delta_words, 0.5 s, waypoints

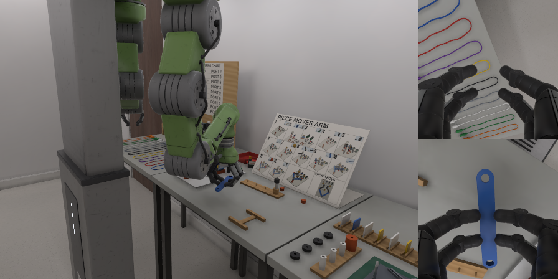R 61 421 963, 1 100 0, -91 0 42, 14, tips 19 -16 130, 18 15 130, -18 16 130, -18 -16 131. L -372 285 1388, 0 100 0, -98 0 -22, 30, tips 18 23 147, 18 -23 147, -18 -23 146, -18 23 147. Base. Camera 480, 0 25 97, 100 -2 0

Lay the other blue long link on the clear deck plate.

R left 49 up 44 away 104 ccw 65 close 14t500505497i500491495m500489495r500512494 L away 1 tipaway 0 close 1t500500500i500500500m500500500r500500500 B500500500
